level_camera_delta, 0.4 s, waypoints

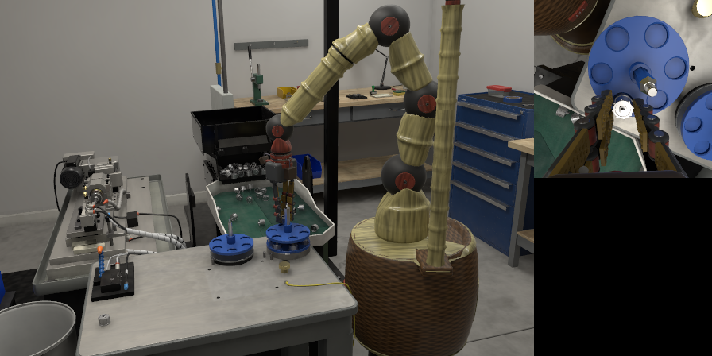R 27 589 1439, 0 100 -1, -73 0 -69, 26. Base. Camera 690, -1 31 95, 100 4 0

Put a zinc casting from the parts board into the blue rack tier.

R500503500500500500474 B500500500
